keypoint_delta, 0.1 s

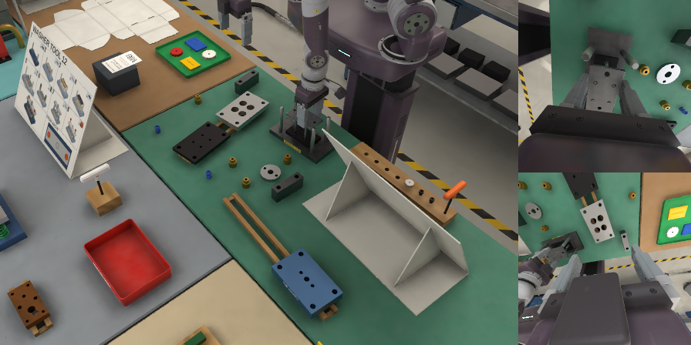R -66 822 1293, 0 100 0, -63 0 78, 94. L 152 1016 1147, 0 100 0, -71 0 -71, 56. Base. Camera 1974, 0 74 67, 100 0 0

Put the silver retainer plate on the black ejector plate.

R500500500 L500511500508500507493500493 B500500500
